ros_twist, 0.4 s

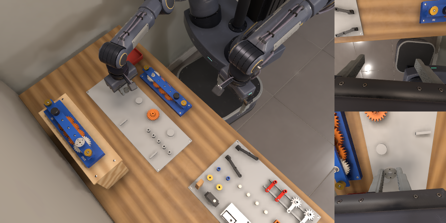R 613 74 76, 0 0 -100, 99 16 0, 27. L 342 355 170, 0 0 -100, 0 -100 0, 110. Base. Camera 721 604 990, -19 -36 -91, -84 55 -4

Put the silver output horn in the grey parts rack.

right_twist: {linear: {x: 0.015, y: 0.000, z: -0.005}, angular: {x: 0.00, y: 0.00, z: 0.00}}
right_gripper: {position: 0.022}
left_twist: {linear: {x: 0.000, y: 0.000, z: 0.000}, angular: {x: 0.00, y: 0.00, z: 0.00}}
left_gripper: {position: 0.110}
cmd_vel: {linear: {x: 0.000, y: 0.000}, angular: {z: 0.000}}
